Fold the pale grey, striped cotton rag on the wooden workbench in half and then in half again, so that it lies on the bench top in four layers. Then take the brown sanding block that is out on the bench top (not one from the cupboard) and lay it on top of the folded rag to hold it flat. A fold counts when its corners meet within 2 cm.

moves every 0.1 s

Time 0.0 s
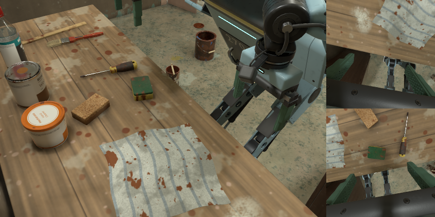C543 R476601458500600499447500585110e473570532 L552614372500600500447500585110e628560361

hold
hold
L501500498
L503499496500499501500
L505498493500498501500
L506498490500497501500e509501501
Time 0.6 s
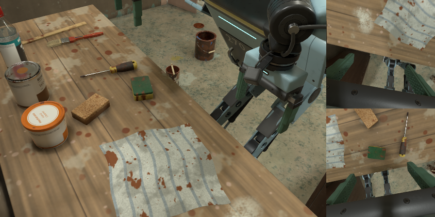C543 R476602458500600499447500585110e473570532 L553613370499600500446500584110e630561361

L508498488500496502500e511501503
L510498487500495502500e514504502
L512498485500495502500e515507500
L513499482500495502500e517508500
L515500481500494503500e519510501
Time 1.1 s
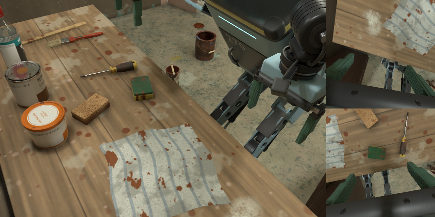C543 R476601458500600499447500585110e473570532 L559612362495600500439497579110e638564361

L516501481500494503500e520512501
L517501481501494503500e520514500
L518503481502494503500e520517499
L518506481502494503500e520519499
L517509482503494503500e519521499
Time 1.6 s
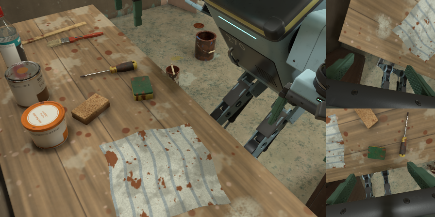C543 R476602458500600499447500585110e473570532 L569614351488599502430490570110e649573361

L516511483504495504500e517523498
L515512485504496504500e515525497
L512514487504497503500e512526496
L509517489504498503500
L506519491504499503500e506528495
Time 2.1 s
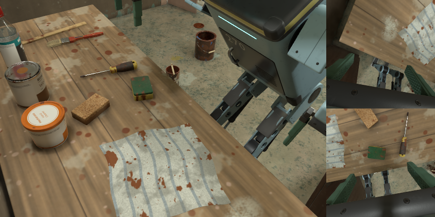C543 R476602458500600499447500585110e473570532 L575622343481598510427479565110e657587359

L502520493505500502500e502528493
L498520495505502502500e498527492
L494520497504503502500e495529491
L491520499503504501500e491527490
L487518501503505501500e487523489
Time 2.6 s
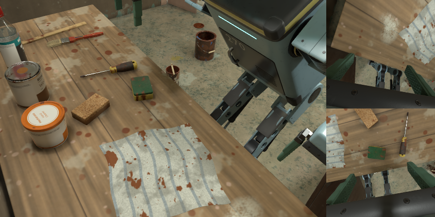C543 R476601458500600499447500585110e473570532 L572633342478596519431471566110e655602355

L484517503503506501500
L482516504502507500500
Re500500499 L480513505500508499500e478517489
L478510506499508499500e477511489
L476508507498509499500e474507489
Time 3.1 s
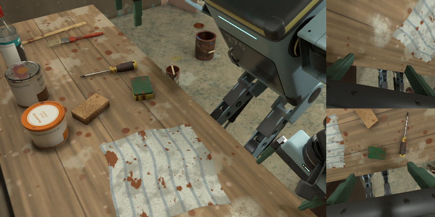C543 R476601458500600499447500585110e473570532 L562640344482596523441471575110e645612349

L477507507498509498500e474503490
L479504506497508498500e476501492
L480502506496508498500e477500493
L481501506495508497500e475496493
L482499505495508497500e478493495
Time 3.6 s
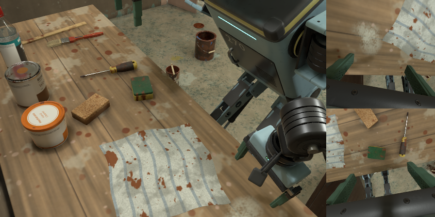C543 R476602458500600500447500585110e473571532 L551641348490598518452479585110e631612345

L484497504494507497500e480492496
L485497504494506497500e482491497
L487497503494506497500e481491497
L488495502495506498500e483490498
L491495501495505498500e487491499
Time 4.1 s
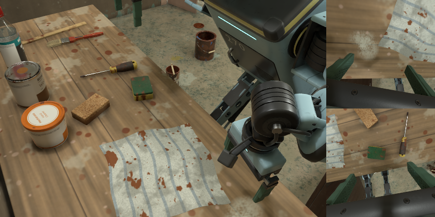C543 R476602458500600500447500585110e473571532 L543639349496600509461490592110e620608343

L492494501495504498500e489489499
L493496501495503498500e489492500
Re500500499 L494497500496502498500e491493500
L496497500497502499500e494493501
L498497500497501499500e496496500
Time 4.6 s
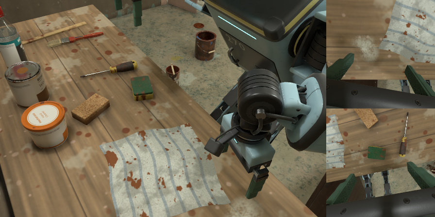C543 R476602458500600499447500585110e473571532 L540637349499600501466499594110e615603343

L498498500498501499500e497498500
Le499499500
hold
hold
hold
L500504500500500500490
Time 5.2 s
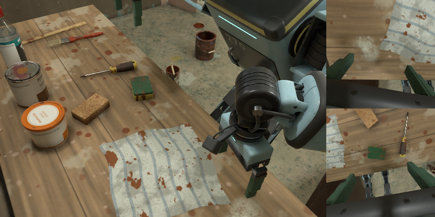C543 R476602458500600499447500585110e473570532 L540637349500600500466500594110e614602343

L500509500500500500469
L501514500
L501519500500500500465
L500521500
L500522500500500500471
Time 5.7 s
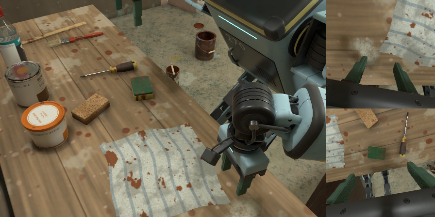C543 R476601458500600499447500585110e473570532 L540646349500600500466500594050e616605343

L500521500
L501519500500500500485
L500514500
L500510500
L500505500
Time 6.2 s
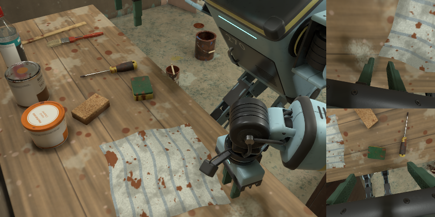C543 R476601458500600499447500585110e473570532 L540654349500600500466500594028e617608343

hold
hold
L500504500
L501511500
L501519501501501501500
L501523501
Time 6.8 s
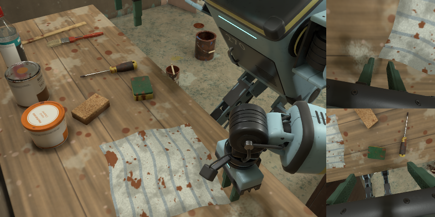C543 R476601458500600499447500585110e473570532 L540658350500600501467499594028e617610343

L501523501
L501519501501501500500
L500514501
L500508500
L500504500
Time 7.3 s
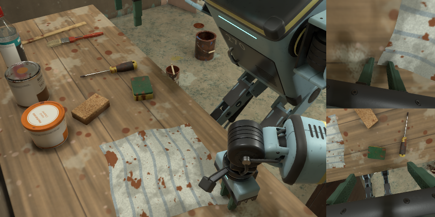C543 R476601458500600499447500585110e473570532 L540668350499600502468498595028e618613343

L500503500
L500503500
L500503500
L500503500
L500503501
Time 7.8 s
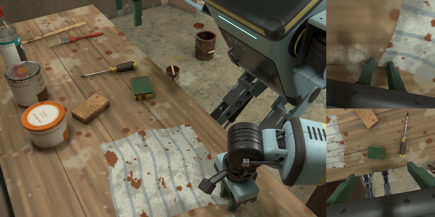C543 R476601458500600499447500585110e473570532 L540669350499600502468498595028e618614343

L500504500
L500504500
L500504501500500500496
hold
L500503502500500500491
L500503502
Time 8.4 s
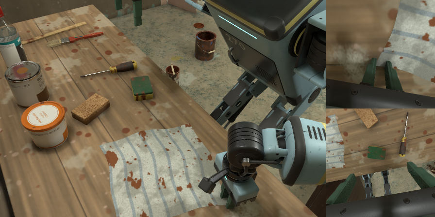C543 R476601458500600499447500585110e473570532 L540669350498600502468498595018e618614343

L500503502500500499493
L499503503
L499504502500500500497
L500504503500500500500
L500503502500500500497
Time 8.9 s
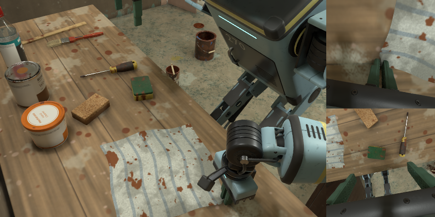C543 R476601458500600499447500585110e473570532 L540669351498600502468498595007e618614343

L499503503500500499500
L499503502500500499497
L499503503
hold
hold
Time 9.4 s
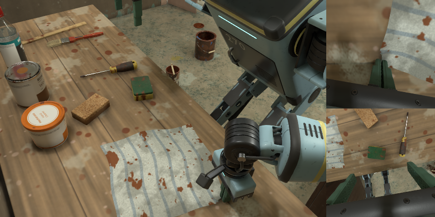C543 R476601458500600499447500585110e473570532 L539669353499600502468498595002e617614343

hold
hold
L499496505499500500500
L498487510498500499500
L495475514497500499500
L494468517497499499500
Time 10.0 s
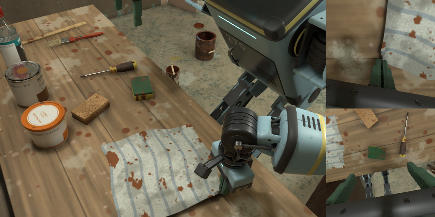C543 R476602458500600499447500585110e473570532 L539665355500600499468500595002e615613343

L493465520497499498500
L493466521496500498500
L493467523496500498500
L492468525496500498500e476484502
L491473529496500498500e473479504
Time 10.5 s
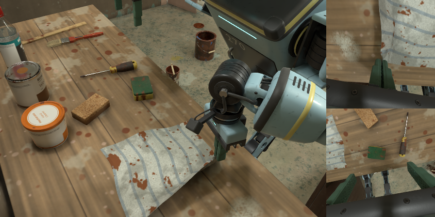C543 R476602458500600499447500585110e473570532 L535645368502600491467509594002e604606343

Re500500500 L490477532496500498500e472474507
L489483535496500498500e471471509
L488490537496500498500e468473512
L487496537496500499500e468479513
L488501535497500499500e468480516
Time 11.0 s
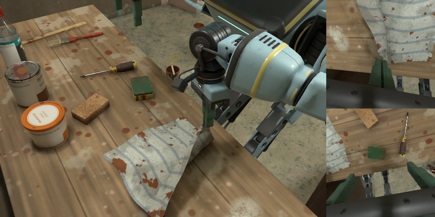C543 R476602458500600499447500585110e473571532 L529638387505598483468518593002e587592349

L491503527498500499500e476485513
L494503518498500499500
L497502509
L499501503
hold
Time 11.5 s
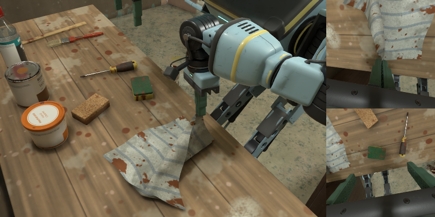C543 R476602458500600499447500585110e473570532 L526639396507598480468521592002e579588354

L500500500
hold
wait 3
L500500509499498500500
L501501519498496499500
L499504530497493498500
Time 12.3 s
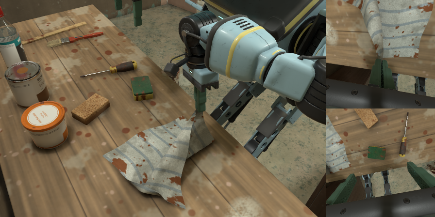C543 R476601458500600499447500585110e473570532 L527639402509597479465523591002e576587355

L495508535496491498500
L490516533496491497500
L486524527496491498500e466505524
L486530522496491498500e469509523
L488532517496492499500e474512520
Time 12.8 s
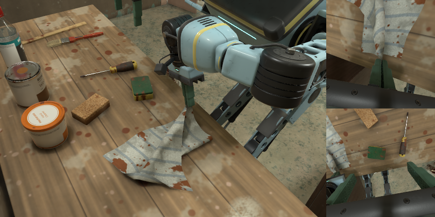C543 R476601458500600499447500585110e473571532 L521651417517595474451532581002e557588368

L491527512497494499500
L495519507498496500500
L498509503499498500500
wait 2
L500500500
L500501500
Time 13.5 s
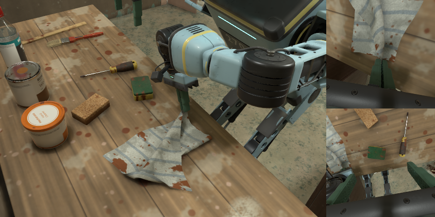C543 R476601458500600499447500585110e473571532 L519658420519594472447534578002e552593372

L500506502
L501512505
L501516506500499500500
L501517507
L501515506
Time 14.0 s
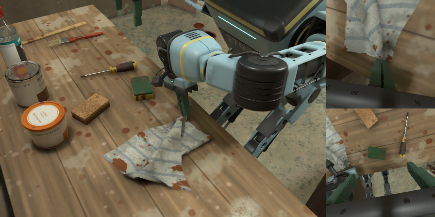C543 R476601458500600499447500585110e473571532 L519664423520594472446534577002e549596374

L501512505499500500515
L501505503
L500499502500500501500
L497497503502500502500
L495498506504500502500
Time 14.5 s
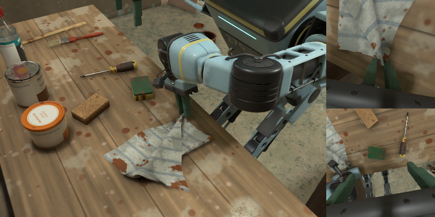C543 R476601458500600499447500585110e473571532 L519666424518594472446533577017e548598375

L494495509504500503500
L494493509504500503500
L496494506
hold
hold
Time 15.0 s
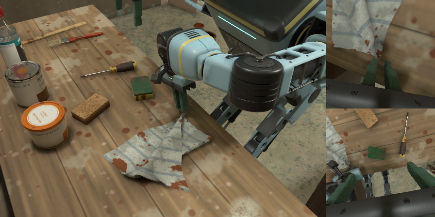C543 R476601458500600499447500585110e473571532 L517664428515596478445527579017e548598375

hold
L500492498500499501500e503491499
L500483494500497501503
L501480481501492503500
L502482467502486505505
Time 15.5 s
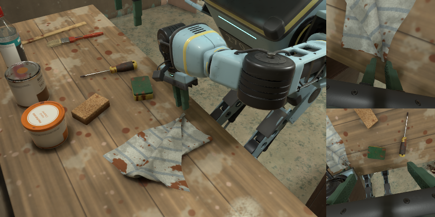C543 R476602458500600499447501585110e473570532 L517657422514597480438524574024e552594372

L503484457502481507500
L504488453502479507500
L504492452502478506500
L503494452503478506504e539501475
L503496451503478506500e539502478
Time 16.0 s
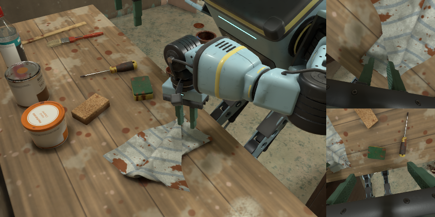C543 R476601458500600499447500585110e473570532 L518652397508599489411512544028e572593355

L504499451503478506500e538504481
L504502451503478505500
L503503451503478505500
L503504455503480504500
L503504458503482504500
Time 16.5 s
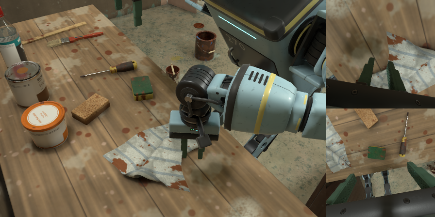C543 R476601458500600499447500585110e473570532 L520653371502600498400502506028e591597347

L502504468502486503500
L502503479502490502500
L500501490501495501500
L500500497
hold
hold
